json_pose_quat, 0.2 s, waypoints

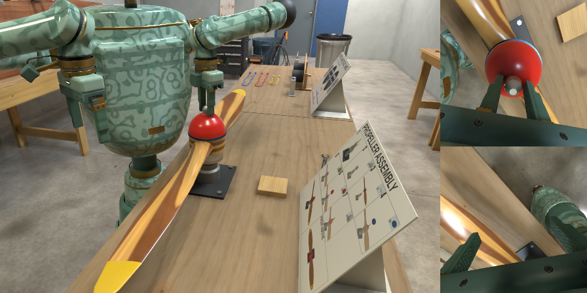R 391 -261 1168, 0 0 -100, -98 -18 0, 110. L 305 99 1115, 0 0 -100, 100 0 0, 33. Base. Camera 1057 -399 1433, -72 53 -44, 59 81 0
{"right": {"position": [0.391, -0.261, 1.168], "rotation": [0.001, -0.769, 0.640, -0.001], "gripper": 0.110}, "left": {"position": [0.305, 0.099, 1.115], "rotation": [0.001, -0.706, -0.708, 0.000], "gripper": 0.033}, "base": [0.000, 0.000, 0.000]}

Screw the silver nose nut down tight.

{"left": {"rotation": [0.001, -0.699, -0.715, 0.000]}}
